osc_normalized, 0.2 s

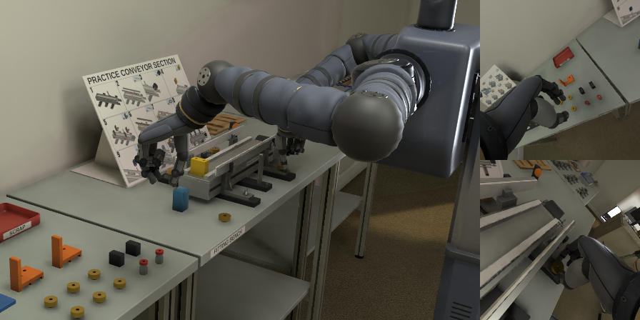R 454 -244 39, 0 0 -100, 25 -97 0, 10, tips 5 30 123, 17 65 126, 7 44 70, -10 41 62, -22 40 56. L 392 432 221, 0 0 -100, -100 -9 0, 21, tips 15 -28 125, 24 -65 125, 6 -64 125, -10 -40 66, -21 -39 60. Base. Camera -268 1424 684, 43 -84 -33, -88 -48 7

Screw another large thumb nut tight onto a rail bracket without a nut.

[0.000, 0.000, 0.000, 0.000, 0.000, 0.000, 0.68, 0.006, -0.097, 0.017, -0.012, 0.102, 0.019, 0.000, 0.000, 0.000, 0.000, 0.000, 0.000, 0.000, 0.000, 0.000, 0.000, 0.000, 0.000, 0.000, 0.000, 0.000, 0.56, 0.000, 0.000, 0.000, 0.000, 0.000, 0.000, 0.000, 0.000, 0.000, 0.000, 0.000, 0.000, 0.000, 0.000, 0.000, 0.000, 0.000, 0.000]
